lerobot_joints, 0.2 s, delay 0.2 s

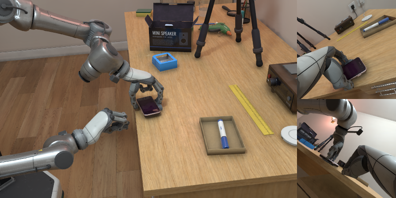R joints 56 9 -70 65 -145 -16 -158, 581 308 22, 29 80 -53, 18 50 85, 0, tips 17 42 135, 18 55 135, 7 47 80, -11 44 71. L joints 21 61 -35 123 20 -103 103, 562 444 25, 9 4 -100, -54 -84 -8, 68, tips 12 -9 134, 26 -93 136, 7 -93 135, -11 -43 71. Torso joints 606. Camera 1196 -265 656, -56 63 -54, 77 63 -6
{"right_j1.pos": 56.4, "right_j2.pos": 9.2, "right_j3.pos": -69.5, "right_j4.pos": 64.7, "right_j5.pos": -145.2, "right_j6.pos": -16.4, "right_j7.pos": -158.4, "right_grip.pos": 0, "right_thumb_x.pos": 17.0, "right_thumb_y.pos": 41.9, "right_thumb_z.pos": 135.3, "right_index_x.pos": 18.2, "right_index_y.pos": 54.5, "right_index_z.pos": 135.3, "right_middle_x.pos": 6.8, "right_middle_y.pos": 47.1, "right_middle_z.pos": 79.8, "right_ring_x.pos": -10.9, "right_ring_y.pos": 43.6, "right_ring_z.pos": 70.9, "left_j1.pos": 20.6, "left_j2.pos": 61.2, "left_j3.pos": -34.9, "left_j4.pos": 122.5, "left_j5.pos": 19.9, "left_j6.pos": -102.6, "left_j7.pos": 103.0, "left_grip.pos": 66, "left_thumb_x.pos": 11.7, "left_thumb_y.pos": -8.6, "left_thumb_z.pos": 134.1, "left_index_x.pos": 25.6, "left_index_y.pos": -93.1, "left_index_z.pos": 135.6, "left_middle_x.pos": 6.9, "left_middle_y.pos": -93.2, "left_middle_z.pos": 135.4, "left_ring_x.pos": -10.8, "left_ring_y.pos": -43.4, "left_ring_z.pos": 71.1, "t1.pos": 605.8}

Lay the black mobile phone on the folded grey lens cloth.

{"right_j1.pos": 56.4, "right_j2.pos": 9.2, "right_j3.pos": -69.5, "right_j4.pos": 64.8, "right_j5.pos": -145.1, "right_j6.pos": -16.3, "right_j7.pos": -158.5, "right_grip.pos": 0, "right_thumb_x.pos": 18.2, "right_thumb_y.pos": 46.0, "right_thumb_z.pos": 134.2, "right_index_x.pos": 18.1, "right_index_y.pos": 55.2, "right_index_z.pos": 135.1, "right_middle_x.pos": 6.8, "right_middle_y.pos": 47.1, "right_middle_z.pos": 79.9, "right_ring_x.pos": -10.9, "right_ring_y.pos": 43.2, "right_ring_z.pos": 70.2, "left_j1.pos": 22.5, "left_j2.pos": 63.1, "left_j3.pos": -33.0, "left_j4.pos": 125.2, "left_j5.pos": 23.5, "left_j6.pos": -105.6, "left_j7.pos": 102.6, "left_grip.pos": 66, "left_thumb_x.pos": 11.4, "left_thumb_y.pos": -8.8, "left_thumb_z.pos": 134.1, "left_index_x.pos": 25.6, "left_index_y.pos": -93.0, "left_index_z.pos": 135.6, "left_middle_x.pos": 6.9, "left_middle_y.pos": -93.0, "left_middle_z.pos": 135.5, "left_ring_x.pos": -10.8, "left_ring_y.pos": -43.4, "left_ring_z.pos": 71.2, "t1.pos": 605.0}
